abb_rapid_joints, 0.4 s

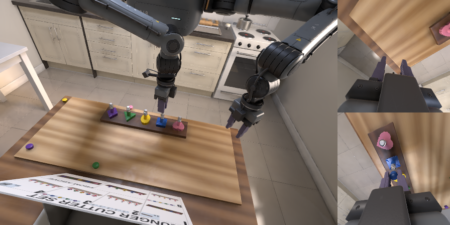R joints 93 -6 -111 104 -69 -2 119, 309 74 135, 0 0 -100, 99 -17 0, 22. L joints 107 69 -125 119 -70 -4 88, 380 370 158, 0 0 -100, -76 -65 0, 42. Torso joints 617. Base. Camera 828 133 604, -73 -4 -69, -16 98 11
T_ROB_R: MoveAbsJ [93.0,-5.9,-110.9,104.4,-68.7,-2.1,119.2], vmax, fine, tool0;
T_ROB_R: g_MoveTo 21.7;
T_ROB_L: MoveAbsJ [106.6,68.6,-125.2,118.5,-69.9,-3.9,87.6], vmax, fine, tool0;
T_ROB_L: g_MoveTo 42.4;
Set_torso [617.1];
Set_base [0.0,0.0,0.0];

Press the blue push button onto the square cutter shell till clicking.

T_ROB_R: MoveAbsJ [91.9,-6.8,-111.7,103.1,-68.1,-3.0,118.7], vmax, fine, tool0;
T_ROB_R: g_MoveTo 13.2;
T_ROB_L: MoveAbsJ [106.4,68.6,-125.3,118.4,-69.6,-4.0,87.5], vmax, fine, tool0;
Set_torso [618.6];
Set_base [0.0,-0.1,0.0];
